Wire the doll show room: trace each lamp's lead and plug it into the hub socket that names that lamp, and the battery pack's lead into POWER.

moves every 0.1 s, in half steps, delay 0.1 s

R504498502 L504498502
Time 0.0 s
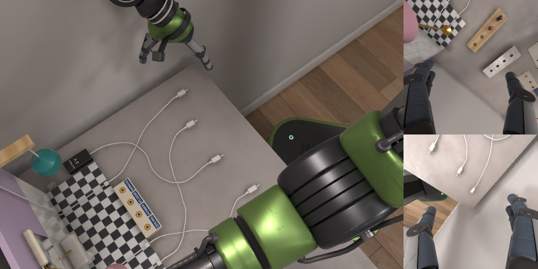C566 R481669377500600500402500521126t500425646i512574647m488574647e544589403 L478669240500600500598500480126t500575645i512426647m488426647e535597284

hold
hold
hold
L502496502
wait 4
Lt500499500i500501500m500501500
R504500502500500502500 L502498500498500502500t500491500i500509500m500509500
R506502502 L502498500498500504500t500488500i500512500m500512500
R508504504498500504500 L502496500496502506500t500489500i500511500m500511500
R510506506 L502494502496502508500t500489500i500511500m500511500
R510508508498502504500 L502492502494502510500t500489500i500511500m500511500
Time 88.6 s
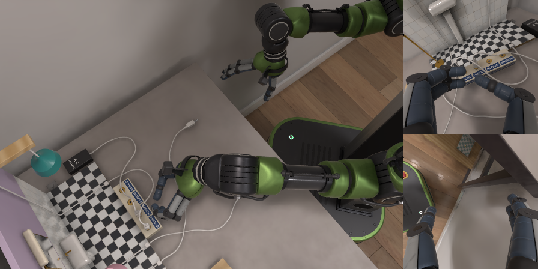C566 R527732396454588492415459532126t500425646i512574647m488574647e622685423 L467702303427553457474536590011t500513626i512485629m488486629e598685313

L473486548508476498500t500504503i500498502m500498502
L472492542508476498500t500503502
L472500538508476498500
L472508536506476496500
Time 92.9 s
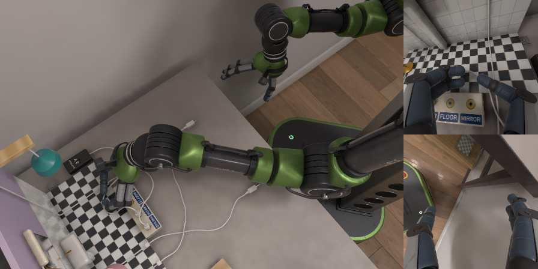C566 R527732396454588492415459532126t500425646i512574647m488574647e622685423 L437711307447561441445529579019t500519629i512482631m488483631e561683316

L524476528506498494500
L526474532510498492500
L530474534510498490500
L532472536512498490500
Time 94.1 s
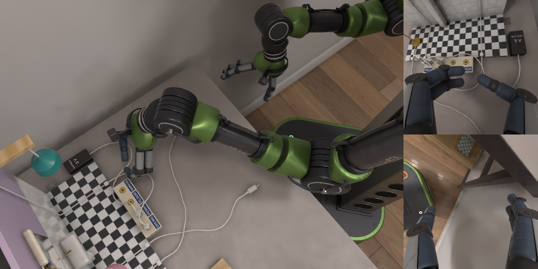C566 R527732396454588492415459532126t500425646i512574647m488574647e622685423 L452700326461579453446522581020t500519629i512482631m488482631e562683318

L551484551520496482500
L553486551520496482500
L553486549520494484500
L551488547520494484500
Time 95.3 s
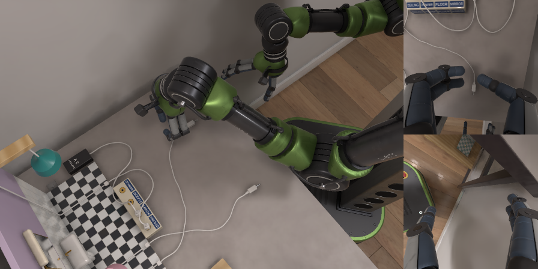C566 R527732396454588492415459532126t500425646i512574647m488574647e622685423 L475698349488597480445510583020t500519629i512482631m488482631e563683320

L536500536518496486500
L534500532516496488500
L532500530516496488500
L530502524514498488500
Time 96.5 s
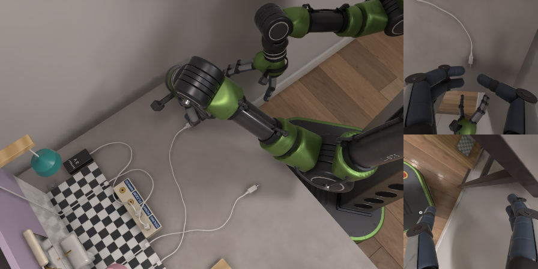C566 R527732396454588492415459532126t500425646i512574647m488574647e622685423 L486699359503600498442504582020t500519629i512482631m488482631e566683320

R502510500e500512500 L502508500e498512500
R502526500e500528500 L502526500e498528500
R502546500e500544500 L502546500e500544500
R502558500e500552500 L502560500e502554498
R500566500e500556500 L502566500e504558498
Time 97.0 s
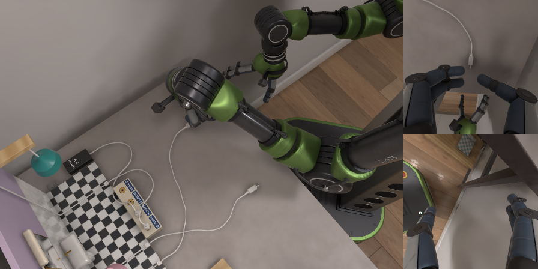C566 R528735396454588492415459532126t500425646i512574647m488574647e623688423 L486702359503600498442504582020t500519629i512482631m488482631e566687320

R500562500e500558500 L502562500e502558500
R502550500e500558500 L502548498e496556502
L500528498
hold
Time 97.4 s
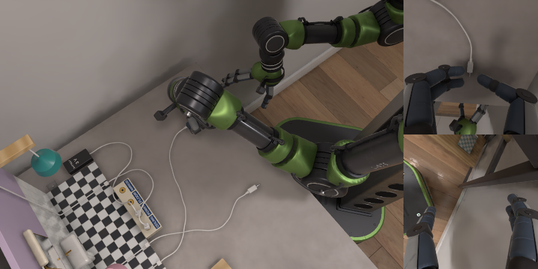C566 R527745396454588492415459532126t500425646i512574647m488574647e623697423 L486712359503600498443504582020t500519629i512482631m488482631e566696320

hold
hold
hold
L502506500
R500500500 L502512500
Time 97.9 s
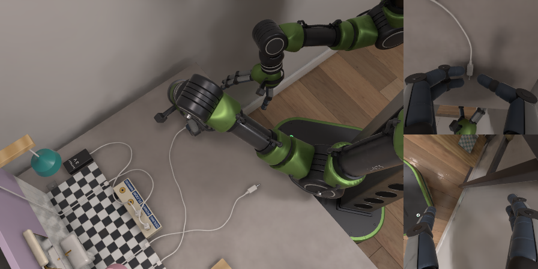C566 R528747396454588492415459532126t500425646i512574647m488574647e623699423 L486714359503600498442504582020t500519629i512482631m488482631e566698320

L502520500
L502524500
L502528500
L502528498
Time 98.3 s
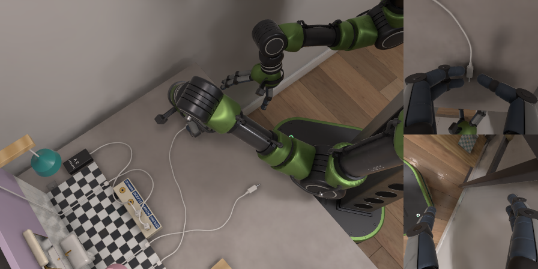C566 R527747396454588492415459532126t500425646i512574647m488574647e622699423 L486717359503600498442504582020t500519629i512482631m488482631e567698319

L502526498
L502522498500502500500
hold
L502508500
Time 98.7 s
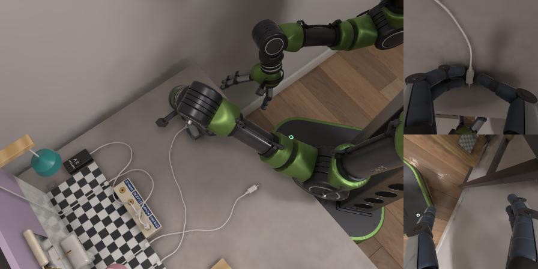C566 R527747396454588492415459532126t500425646i512574647m488574647e622699423 L486721359503600498443504582020t500519629i512482631m488482631e568699319

Lt500500501
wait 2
Lt500496501i500505500m500505500
L504502498
Lt500496501i500505500m500505500
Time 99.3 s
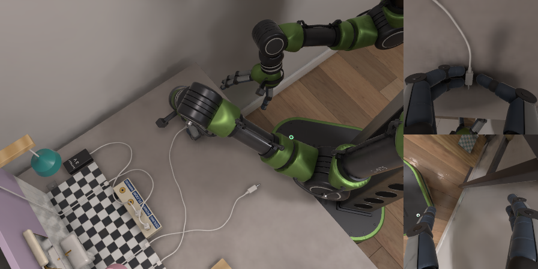C566 R528747396454588492415459532126t500425646i512574647m488574647e622699423 L486721359503600498443503582017t500517629i512483631m488483631e569699319

Lt500496501i500505500m500505500
Lt500501501i500505500m500505500
Lt500501500i500501499m500501499
Lt500498498i500501498m500501498
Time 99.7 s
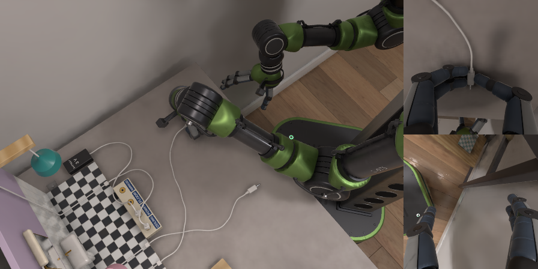C566 R527747396454588492415459532126t500425646i512574647m488574647e622699423 L486721359503600498443503582009t500514629i512488631m488489631e569699319

Li500501498m500501498
Lt500496499
hold
L502500500t500498500
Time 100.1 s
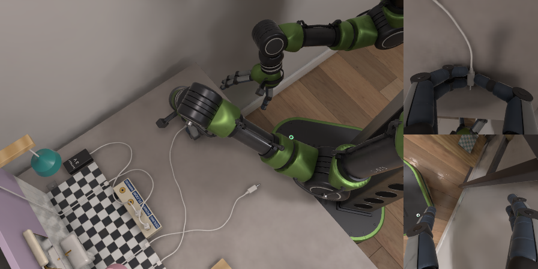C566 R527747396454588492415459532126t500425646i512574647m488574647e622699423 L486721359503600498443504582008t500513628i512487630m488488630e569699319

Lm500502499
Li500503499
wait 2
L502492498
L502486498
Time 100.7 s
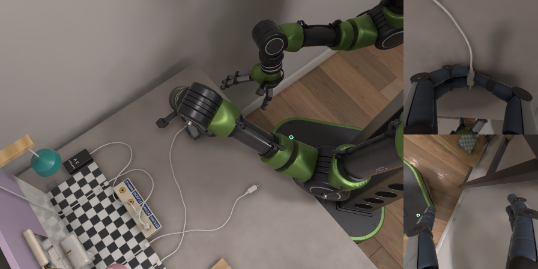C566 R527747396454588492415459532126t500425646i512574647m488574647e622699423 L486721359503600498443504582008t500513628i512488630m488488630e569699319

L502478498
L502474500
hold
hold
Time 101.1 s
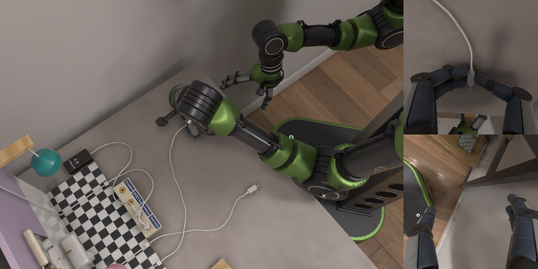C566 R527747396454588492415459532126t500425646i512574647m488574647e622699423 L486718359503600498443504582009t500513629i512488630m488488630e568699319

hold
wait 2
L500494496498500504500
L498488494494500508500
L496484492492500514500
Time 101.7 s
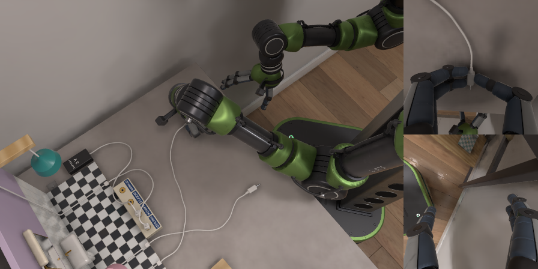C566 R527747396454588492415459532126t500425646i512574647m488574647e622699423 L486717359503600497443504582009t500513629i512488630m488488630e568699319

L494480490490500516500
L494478486488500520500
L492478484486500520500
L492476482484500524500
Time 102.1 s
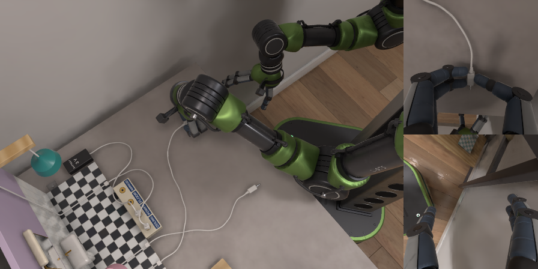C566 R527747396454588492415459532126t500425646i512574647m488574647e622699423 L485715357495600493443503582009t500513629i512488630m488488630e569699319

L490476480484500524500
L490476478482500526500
L490478474482500528500
L488478472480498530500
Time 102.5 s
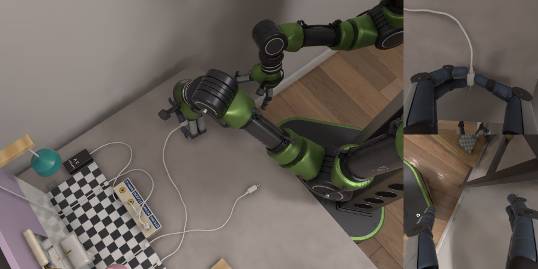C566 R527747396454588492415459532126t500425646i512574647m488574647e622699423 L483711354481597483442503582009t500513629i512488630m488488630e572699318

L486478472478496532500
L480476470478492532500
L480478468478490532500
L478478466476488532500
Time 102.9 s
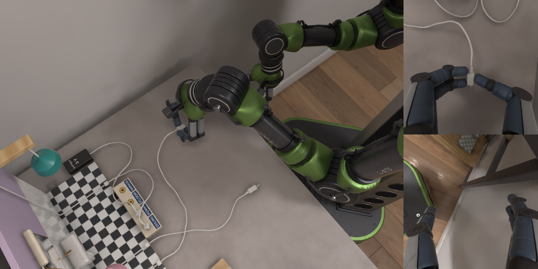C566 R527747396454588492415459532126t500425646i512574647m488574647e622699423 L480708350468591474441502581009t500513629i512488630m488488630e576700317

L480480464476488532500
L478484464474488532500
L474486462474486532500
L470492460472484532500i500502500m500502500
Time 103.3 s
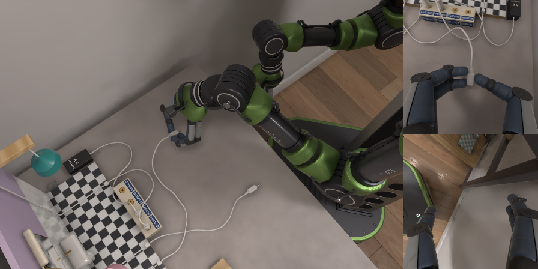C566 R527747396454588492415459532126t500425646i512574647m488574647e622699423 L476704344455580460435501576009t500513629i512488630m488488630e579700316

L470496458472484532500i500501500m500501500
L469498454472484530500
L469498452472484530500i500502499
L469498450472484528500
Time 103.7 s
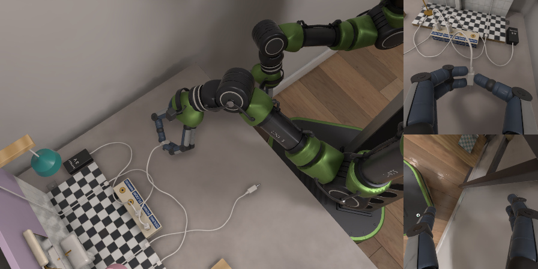C566 R527747396454588492415459532126t500425646i512574647m488574647e622699423 L470703336446563444428501569009t500513629i512487631m488488631e582700315

L469498450472482526500t500497498m500502499
L469500450472484524500i500503498
L471500450472484524500
L471504450472484522500t500497499
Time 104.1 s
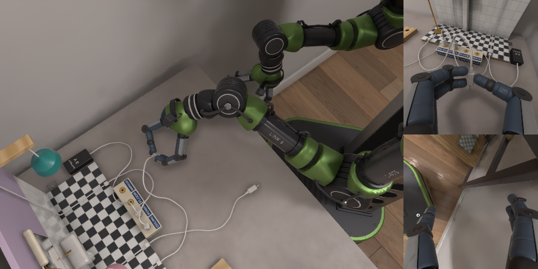C566 R527747396454588492415459532126t500425646i512574647m488574647e622699423 L465703328445546430422500562008t500513628i512488631m488488631e582700315

L471504454472484520500t500499500i500502500
L471506454474486518500
L473506454476486516500i500502499
L473506454478488514500t500498499
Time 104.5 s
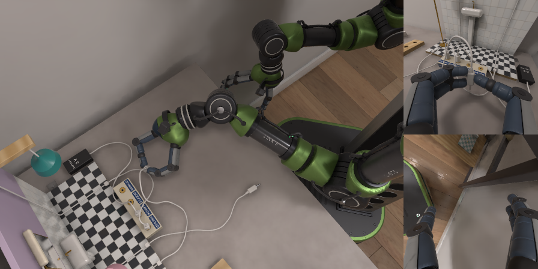C566 R527747396454588492415459532126t500425646i512574647m488574647e622699423 L461703321447531421417500556009t500513629i512487631m488488631e580700315

L474506456480490514500
L476508458482490512500
L476508460484492510500
L480508460
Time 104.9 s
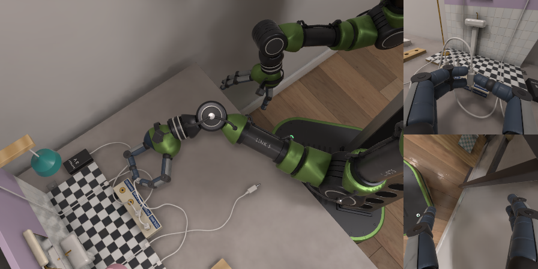C566 R527747396454588492415459532126t500425646i512574647m488574647e622699423 L457704314450518415414499551009t500513629i512488631m488488631e578700316

L482506462
L486506464
L486504468
L488502472
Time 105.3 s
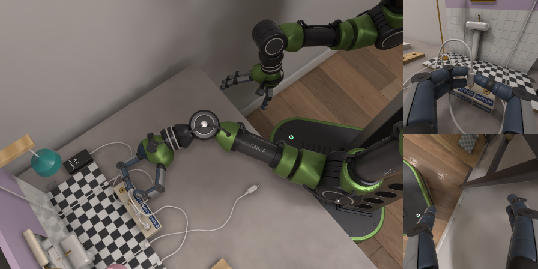C566 R527747396454588492415459532126t500425646i512574647m488574647e622699423 L453705308452513413413499549009t500513629i512488631m488488631e576700316

L488502476
L492500484
hold
L500498496
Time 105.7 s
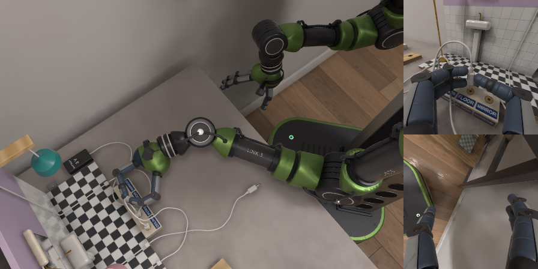C566 R527747396454588492415459532126t500425646i512574647m488574647e622699423 L451706304452513413413500549009t500513629i512488631m488488631e575700316

hold
hold
L500500500
L500504502
L500506502
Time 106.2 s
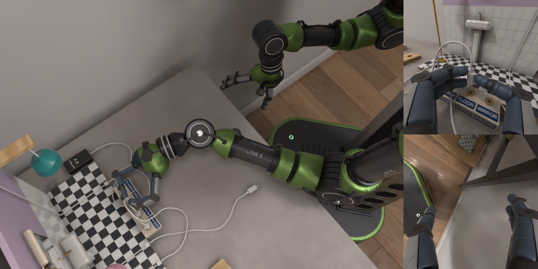C566 R527747396454588492415459532126t500425646i512574647m488574647e622699423 L451706303452513413413499549009t500513629i512488631m488488631e575700316

L502508502
hold
L502504500
hold
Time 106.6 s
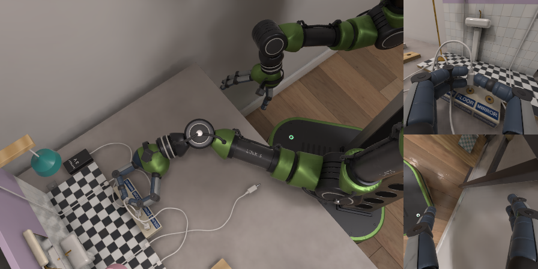C566 R527747396454588492415459532126t500425646i512574647m488574647e622699423 L451707304452513413413499549009t500513629i512488631m488488631e575700316

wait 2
L500498500
L500500500
L498504500
L500506500
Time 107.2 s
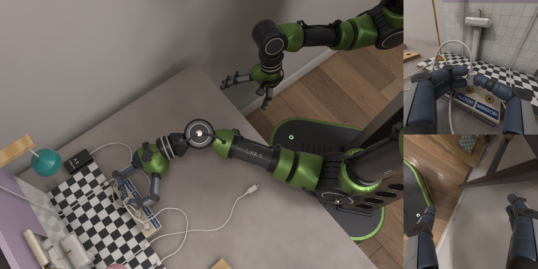C566 R527747396454588492415459532126t500425646i512574647m488574647e622699423 L451707304452513413413500549009t500513629i512488631m488488631e575700316

L498508500
L500508500
L500506500
L500504500
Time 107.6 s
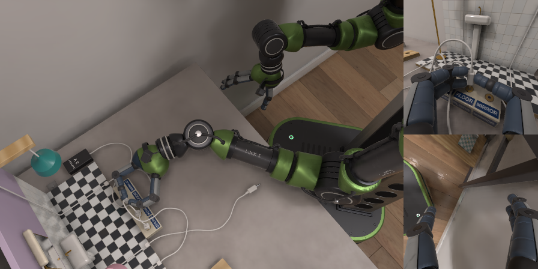C566 R527747396454588492415459532126t500425646i512574647m488574647e622699423 L450709304452513413413500549009t500513629i512488631m488487631e575700316

hold
hold
Lm500503499
Lt500497499
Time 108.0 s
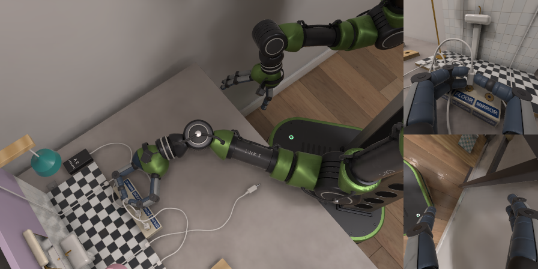C566 R528747396454588492415459532126t500425646i512574647m488574647e622699423 L450709304452513413413500549009t500513629i512488631m488487631e575700316

hold
L502502502
L502504502i500503499
L502506502
L502508500
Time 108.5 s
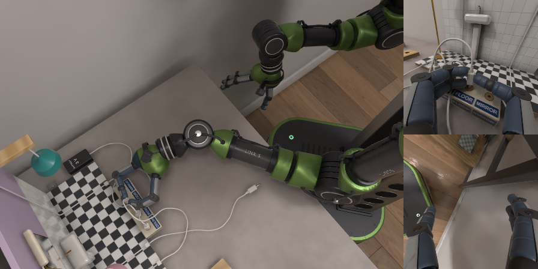C566 R528747396454588492415459532126t500425646i512574647m488574647e622699423 L450709304451513413413500549008t500513629i512488631m488487631e575700316

L502510500
hold
L502508500
hold
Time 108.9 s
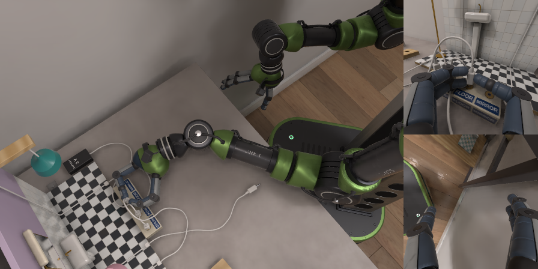C566 R528747396454588492415459532126t500425646i512574647m488574647e622699423 L450710304451513413413499549008t500513629i512488630m488487631e574700316

hold
hold
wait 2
L504504498
hold
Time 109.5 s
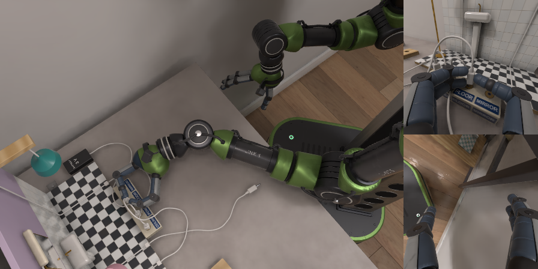C566 R528747396454588492415459532126t500425646i512574647m488574647e622699423 L450710304451513414413500549008t500513629i512488630m488487631e574700316

L504506496
hold
L506508498
hold
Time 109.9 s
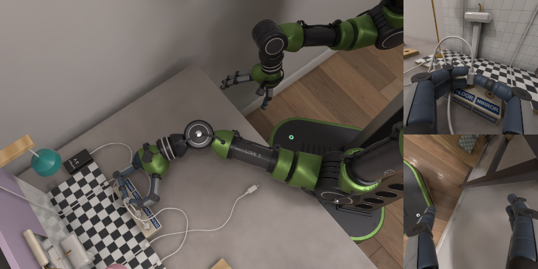C566 R528747396454588492415459532126t500425646i512574647m488574647e622699423 L451710304451513414413499549008t500513629i512488630m488488631e575700316

L504508498
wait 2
L504504498t500498499i500502499
L502500498t500501500i500499500m500499499
L502500496502498496500t500504500i500496500m500496499
L502500496504498490500t500505500i500495500m500495499
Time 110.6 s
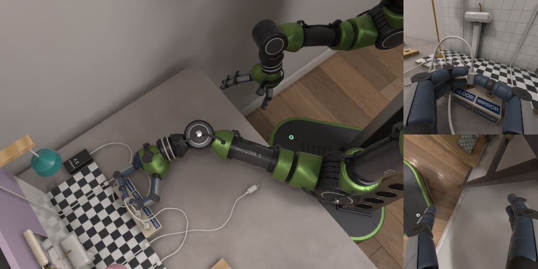C566 R527747396454588492415459532126t500425646i512574647m488574647e622699423 L451710304451513414413500549009t500514629i512487630m488487631e575700316

L502498498506498484500i500495500m500495500
L500498498506500480500i500497500m500495501
L498496498508498476500i500499500m500496501
L496494498508498474500
